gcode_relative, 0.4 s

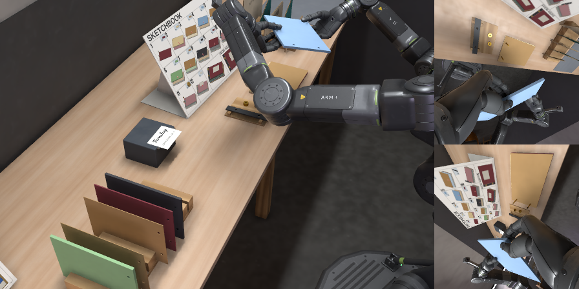R 592 -57 263, 21 94 27, 24 21 -95, 1, tips 16 39 124, 21 57 126, 4 54 125, -13 52 122, -28 52 109. L 571 90 292, -12 -99 -6, -8 -5 100, 5, tips 14 -35 125, 22 -55 125, 5 -55 126, -13 -53 122, -28 -53 109. Base. Camera -339 1087 1016, 58 -48 -66, -64 -77 0

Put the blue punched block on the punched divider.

T1 G91 G1 X0.0 Y0.0 Z0.0 A0.0 B0.0 C0.0 S0.0
T1 M100 (index) 0.2 -0.3 0.9
T2 G91 G1 X0.0 Y0.0 Z0.0 A0.0 B0.0 C0.0 S17.7
T2 M100 (thumb) 0.8 8.2 -0.1
T2 M100 (index) -0.4 -9.6 0.3
T2 M100 (middle) 0.0 -9.5 -0.6
T2 M100 (ring) 0.0 -9.3 -0.3
T2 M100 (little) 0.0 -9.8 0.0
